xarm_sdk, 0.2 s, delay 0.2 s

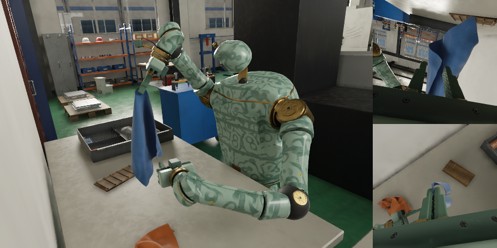R 541 -67 415, 53 -22 -82, -37 -93 0, 2. L 531 57 168, -16 -98 -11, 99 -16 0, 32. Base. Camera 849 753 570, -48 -82 -32, -85 52 -7
right.set_servo_cartesian([540.8, -67.4, 414.7, 179.9, -35.0, -21.9])
right.set_gripper_position(15)
left.set_servo_cartesian([530.8, 56.9, 168.0, 179.4, 83.9, 80.2])
left.set_gripper_position(245)
base.move(0.0, 0.0, 0.0)

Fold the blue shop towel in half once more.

right.set_servo_cartesian([540.8, -67.5, 414.8, 179.9, -34.9, -21.8])
right.set_gripper_position(0)
left.set_servo_cartesian([539.0, 46.9, 168.6, 178.1, 81.9, 76.1])
base.move(0.0, -0.1, 0.0)
